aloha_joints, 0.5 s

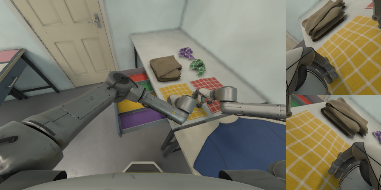R joints 44 79 -88 106 20 -21 69, 578 -396 828, 1 0 -100, 94 33 1, 36, tips 14 24 134, 25 77 135, 7 77 135, -12 78 131. L joints 76 -3 -102 83 39 -85 124, 531 -218 827, 1 1 -100, -99 -14 -1, 36, tips 14 -24 134, 25 -77 135, 7 -77 135, -11 -77 131. Torso joints 778. Base. Head 0 52. Camera 131 -4 1470, 62 0 -79, 0 -100 0
[1.320, -0.058, -1.776, 1.444, 0.673, -1.479, 2.167, 0.35, 0.014, -0.024, 0.134, 0.025, -0.077, 0.135, 0.007, -0.077, 0.135, -0.011, -0.077, 0.131, 0.776, 1.373, -1.527, 1.857, 0.343, -0.366, 1.203, 0.35, 0.014, 0.024, 0.134, 0.025, 0.077, 0.135, 0.007, 0.077, 0.135, -0.012, 0.078, 0.131, 0.778, 0.000, 0.000, 0.000, -0.002, 0.900]

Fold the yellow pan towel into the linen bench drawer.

[1.304, -0.065, -1.785, 1.420, 0.660, -1.458, 2.167, 0.35, 0.014, -0.024, 0.134, 0.025, -0.077, 0.135, 0.007, -0.077, 0.135, -0.011, -0.077, 0.131, 0.743, 1.354, -1.507, 1.833, 0.318, -0.360, 1.210, 0.35, 0.014, 0.024, 0.134, 0.025, 0.077, 0.135, 0.007, 0.077, 0.136, -0.012, 0.077, 0.131, 0.778, 0.000, 0.000, 0.000, -0.002, 0.900]
